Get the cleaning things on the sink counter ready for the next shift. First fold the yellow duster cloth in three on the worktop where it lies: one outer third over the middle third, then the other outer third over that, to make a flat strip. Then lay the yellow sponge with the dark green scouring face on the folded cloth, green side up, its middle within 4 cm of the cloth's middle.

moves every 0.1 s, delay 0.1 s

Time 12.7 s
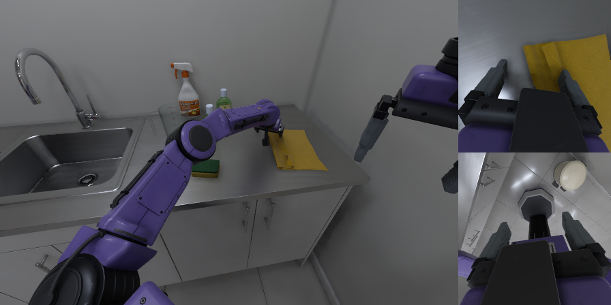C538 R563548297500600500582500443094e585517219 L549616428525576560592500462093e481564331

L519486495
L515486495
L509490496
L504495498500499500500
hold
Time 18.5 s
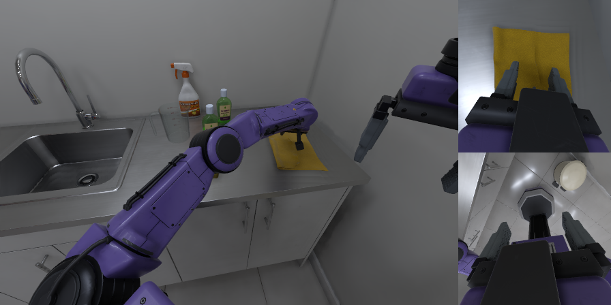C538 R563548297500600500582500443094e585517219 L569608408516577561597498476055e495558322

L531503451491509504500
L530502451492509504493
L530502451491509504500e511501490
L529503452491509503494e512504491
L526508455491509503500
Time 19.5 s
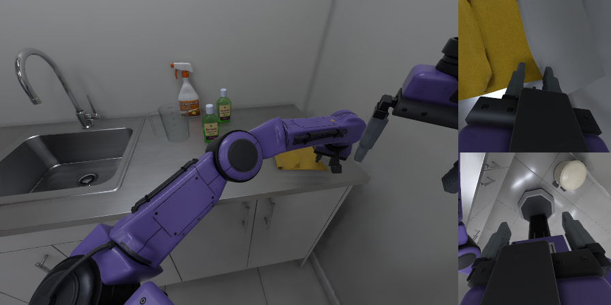C538 R563548297500600500582500443094e585517219 L587615376519590540590500457034e501557316

hold
hold
hold
L500500500
L500502501
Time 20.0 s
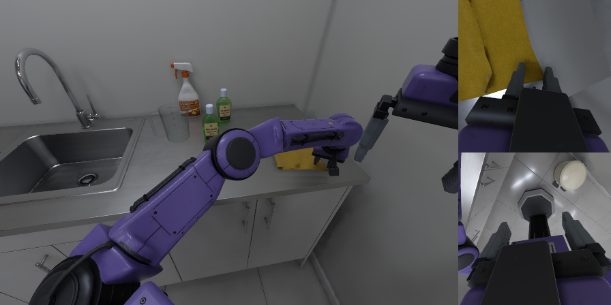C538 R563548297500600500582500443094e585517219 L586616376519590540590500457034e501557316

L499503502
hold
L500501501
L500501500
L500502500
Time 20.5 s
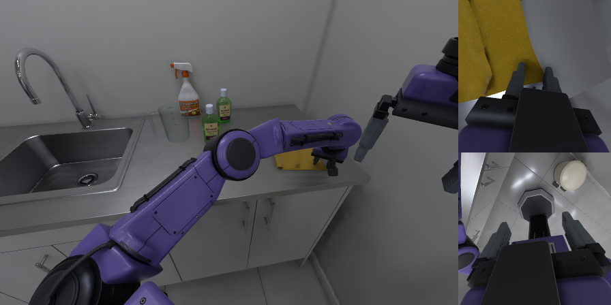C538 R563548297500600500582500443094e585517219 L586617376519590540590500457034e501558316

L500502500
L499502500500500500493
L498501501
L496500501500500500491
L496500502
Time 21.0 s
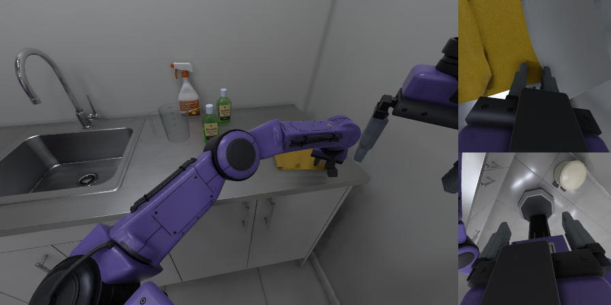C538 R563548297500600500582500443094e585517219 L586618376519590540590500457020e501558316

L496500502500500500493
L496500502
L495500502500500500495
L495500502
L495500502500500500493
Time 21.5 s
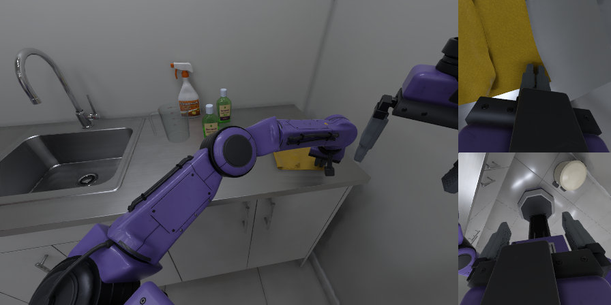C538 R563548297500600500582500443094e585517219 L584618377520590540590500457007e499556318

L496500502
L497500502
L498501501
L499502500
hold
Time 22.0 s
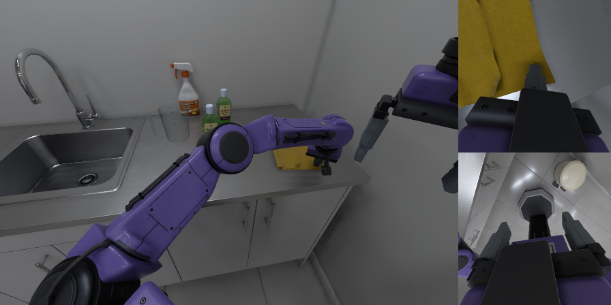C538 R563548297500600500582500443094e585517219 L582618378520590540590500457000e498556318

hold
L500498500
L500496500499500501517
L503495499
L507497497499500501531
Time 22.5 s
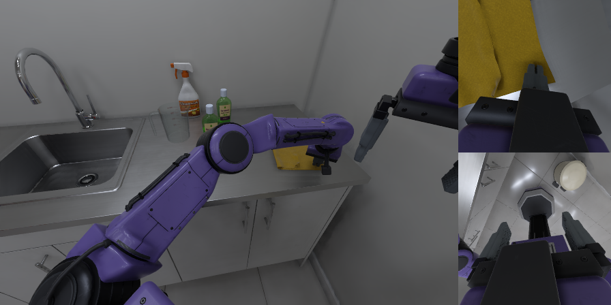C538 R563548297500600500582500443094e585517219 L583617378519590539590500457031e499556318

L510500495
L510501495
L507502496
hold
hold
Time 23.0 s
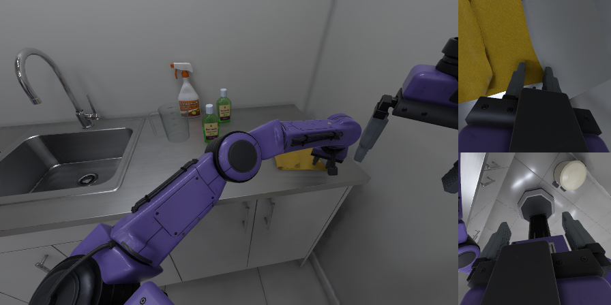C538 R563548297500600500582500443094e585517219 L586618376518590539590500457033e502559316

hold
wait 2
L500501500
L500502500
L500503500
hold
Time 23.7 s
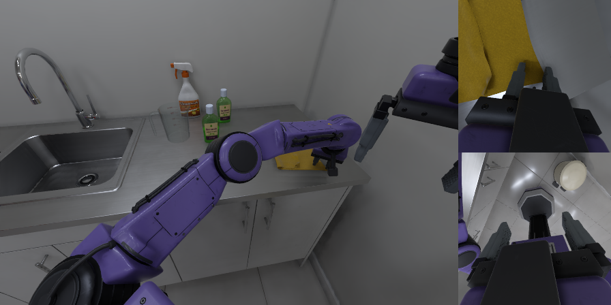C538 R563548297500600500582500443094e585517219 L586618376519590539590500457033e502559316

L500502500
L500503500
hold
L500504500
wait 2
L499504501500500501494
L498504501
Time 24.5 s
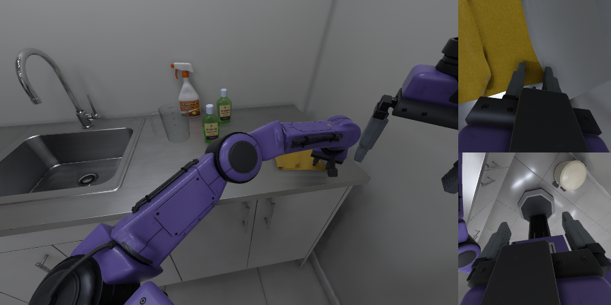C538 R563548297500600500582500443094e585517219 L586618376519590539590500457027e502559316

L496505502500500501493
L495504503
L495504503500500500493
L495504504
L495504504500500501495
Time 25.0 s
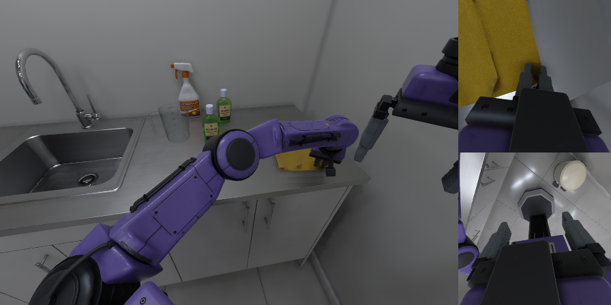C538 R563548297500600500582500443094e585517220 L585618377519590539590500457008e501558317

L495504503
L495504503500500501495
L495504503
L495504503
hold
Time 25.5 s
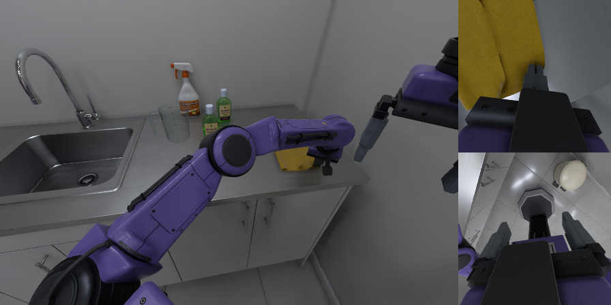C538 R563548297500600500582500443094e585517220 L583618378519590539590500457002e499556318

hold
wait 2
L497494502498500501500
L492487505495501502500
L481479511492501501500
L470476516491501501500
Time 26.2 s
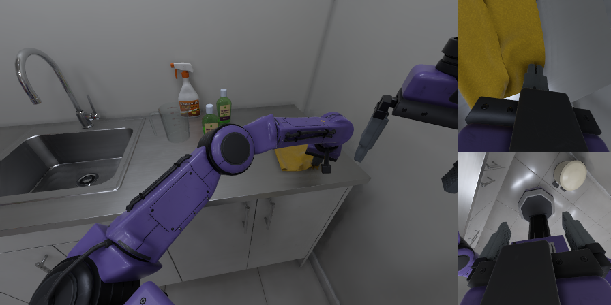C538 R563548297500600500582500443094e585517219 L580615379518592535590499456002e497556319

L460478521490500500500
L455483523490500501500
L453490523489500501500
L452494520489501500500
L453497507489501499500e458494518
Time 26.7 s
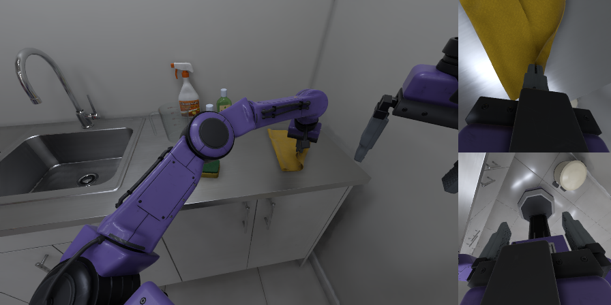C538 R563548297500600500582500443094e585517219 L561608389518596520590493456002e485553326

L457499490490501497500
L474501470492500494500
L494503459493500492500
L518509464494500491500
L531516477495500491500
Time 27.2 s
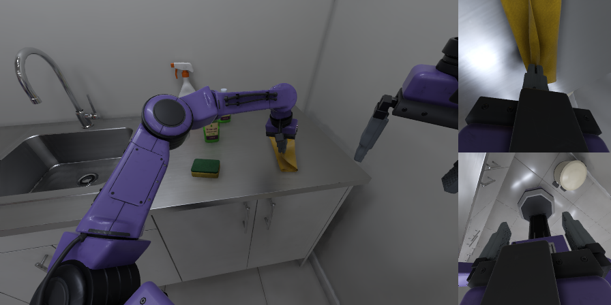C538 R563548297500600500582500443094e585517219 L551608380526596509588481457002e467547329

L526521490496500493500
L511522496497500495500
L500515498
hold
hold
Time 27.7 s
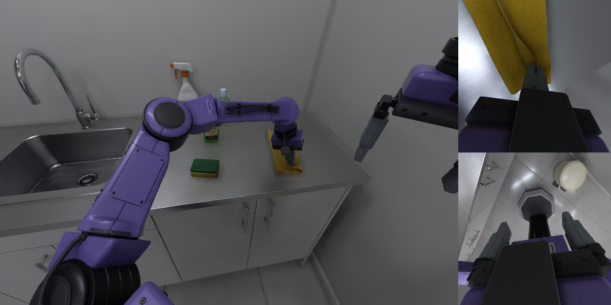C538 R563548297500600500582500443094e585517219 L558616376534594505586471458002e468550331

hold
hold
R500500500
hold
L497499499499500499500
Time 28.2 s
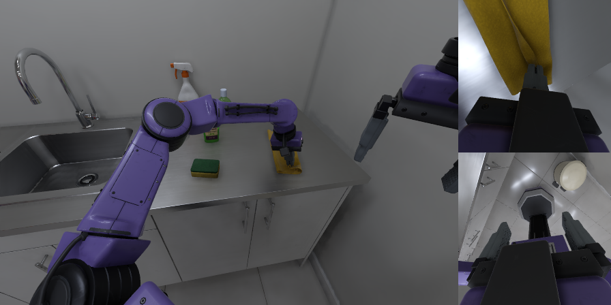C538 R563548297500600500582500443094e585517219 L557616376534594505586471458002e468550331

L491498497499500497500
L487498497499500498510
L487499497500500500500
L487499498502500504508
L485500499504500507500e496494498
